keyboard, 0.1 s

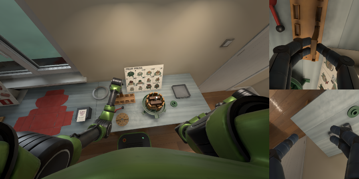R 647 638 210, 7 98 16, -93 0 38, 65, tips 0 -42 145, 12 41 147, -12 40 147. L -149 817 469, 0 100 -8, -12 8 99, 6, tips 0 11 145, 12 -12 146, -12 -12 146. Base. Head -6 59. Camera 950, 0 86 51, 100 0 0

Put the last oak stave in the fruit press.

L> d7 r19 s5 x6
